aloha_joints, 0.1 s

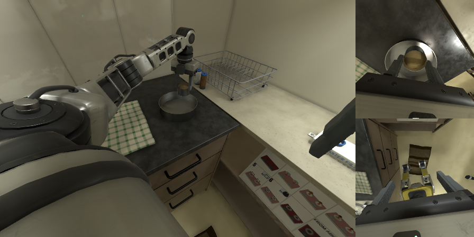R joints 120 25 -76 114 126 -101 96, 276 -50 1180, 0 0 -100, 0 -100 0, 110. L joints 71 50 -50 56 65 -103 16, 529 462 972, 0 0 -100, 29 -96 0, 58. Torso joints 426. Base. Head 46 43. Camera 98 59 1305, 51 52 -68, 72 -70 0
[1.234, 0.868, -0.874, 0.980, 1.139, -1.797, 0.279, 0.52, 2.089, 0.435, -1.329, 1.989, 2.200, -1.765, 1.677, 1.00, 0.426, 0.000, 0.000, 0.000, 0.800, 0.752]

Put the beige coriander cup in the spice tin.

[1.231, 0.853, -0.880, 0.945, 1.128, -1.777, 0.264, 0.50, 2.089, 0.435, -1.328, 1.989, 2.200, -1.765, 1.677, 1.00, 0.426, 0.000, 0.000, 0.000, 0.799, 0.753]
